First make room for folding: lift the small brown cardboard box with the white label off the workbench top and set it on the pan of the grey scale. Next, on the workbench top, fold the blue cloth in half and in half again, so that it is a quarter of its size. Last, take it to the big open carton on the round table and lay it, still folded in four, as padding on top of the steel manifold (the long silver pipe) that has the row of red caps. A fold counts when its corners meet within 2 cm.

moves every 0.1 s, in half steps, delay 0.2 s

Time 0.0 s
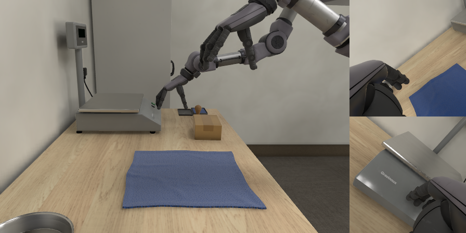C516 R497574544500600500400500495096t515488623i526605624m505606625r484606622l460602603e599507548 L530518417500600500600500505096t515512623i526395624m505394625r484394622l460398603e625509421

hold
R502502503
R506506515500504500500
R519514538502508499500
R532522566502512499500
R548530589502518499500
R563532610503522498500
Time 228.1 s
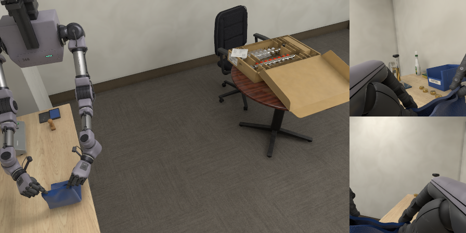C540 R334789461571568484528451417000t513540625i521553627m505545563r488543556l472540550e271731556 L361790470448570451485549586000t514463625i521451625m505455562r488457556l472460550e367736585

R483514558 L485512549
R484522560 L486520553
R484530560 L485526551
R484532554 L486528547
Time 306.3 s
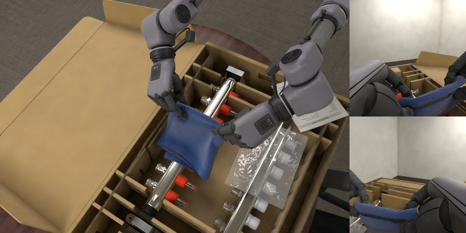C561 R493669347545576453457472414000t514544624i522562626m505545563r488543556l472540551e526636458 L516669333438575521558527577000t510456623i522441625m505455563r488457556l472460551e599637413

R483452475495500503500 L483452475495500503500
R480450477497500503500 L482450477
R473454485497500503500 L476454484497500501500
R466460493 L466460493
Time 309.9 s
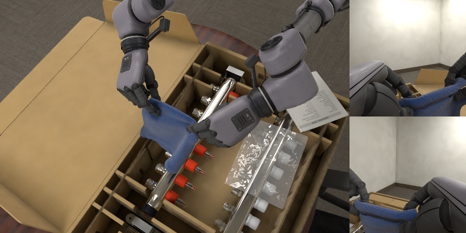C561 R479653341543575449458467416000t514544624i522562626m505545563r488543556l472540551e515629452 L502653327435574517557533575000t511456623i522441625m505455563r488457556l472460551e588627407

R520526528503502499500 L517526527501502498500
R522526530503502499500 L518526527503502499500
R522524530503500499500 L520524528
R520524530503500499500 L520526528503500499500
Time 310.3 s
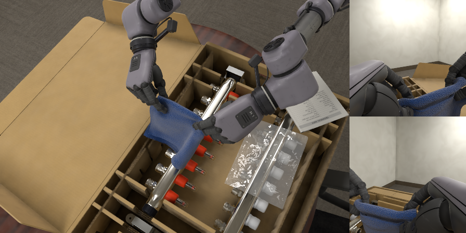C561 R483660347543575450457468415000t514544624i522562626m505545563r488543556l472540551e519634457 L505660333436575518558532575000t511456623i522441625m505455563r488457556l472460551e591632412

R520526530503500497500 L520526528503502499500
R522528528503500497500 L518526527505502497500
R521526526503500497500 L519528525505502497500
R519528525505502497500 L517528525505502497500
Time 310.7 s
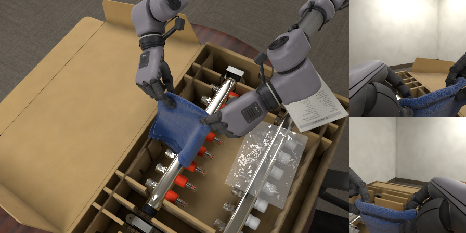C561 R487665353544576452456471415000t514544624i522562626m505545563r488543556l472540551e523638462 L509665339437575519559530575000t511456623i522441625m505455563r488457556l472460551e594636417

R519530525505502497500 L518530523505500497500
R519532525505500497500 L518532521505500497500
R517532525505500497500 L517534520505502497500
R516534522505500497500 L515534520505502497500
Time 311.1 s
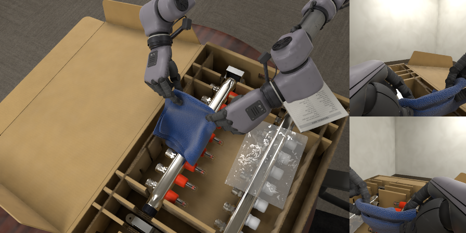C561 R491671359545576453455474415000t514544624i522562626m505545563r488543556l472540551e528641467 L513671344439576522560526576000t510456623i522441625m505455563r488457556l472460551e596639421

R515534520506502496500 L515534520506502496500
R515536520506502496500 L513534519506500496500
R516536522506500496500 L513536519506500496500
R515534520505500497500 L513532517505500497500
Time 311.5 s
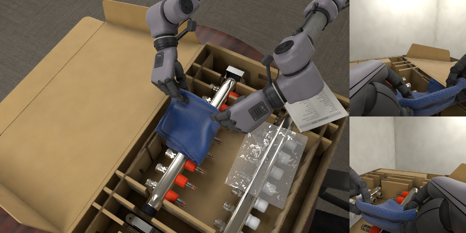C561 R495678363546577456454479414000t514544624i522562626m505545563r488543556l472540551e531643470 L516678348441576526561522576000t510456623i522441625m505455563r488457556l472460551e599641424

R508522513 L509522511
hold
R500500500 L500500500501500498500
hold
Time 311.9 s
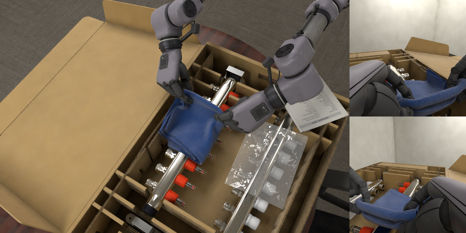C561 R497683367547577458453482414000t514544624i522562626m505545563r488543556l472540551e533644473 L519684351442576528562519577000t510456623i522441625m505455563r488457556l472460551e601642426

hold
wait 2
R500500500501500498500t502510497i499490497m500500501r500500501l500500501
Rt502498499i500497498m500499505r500499504l500499504
Rt501484500i500506500m500498508r500497507l500499504
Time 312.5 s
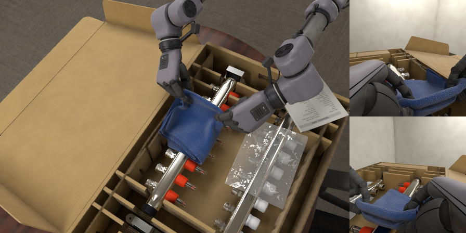C561 R497683367547577458453482414000t514544624i522562626m505545563r488543556l472540551e533644473 L519683351443577528562518577000t510456623i522441625m505455563r488457556l472460551e601642426

Rt501480500i501509500m500500506r500499506l501498506
Rt501480499i501509500m500500506r500499506l500499506
Rt500490499i500505500m500500505r500500504l500499504
Rt500497500i500501500
